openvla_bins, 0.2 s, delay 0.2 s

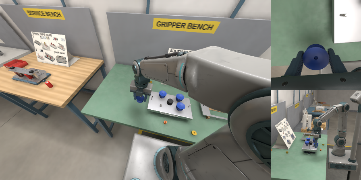R 29 51 544, -1 66 75, 97 19 -16, 49. Base. Head 14 49. Camera 589, 0 -66 -75

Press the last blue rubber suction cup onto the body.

159 127 127 128 128 128 90 128 128 128 128 128
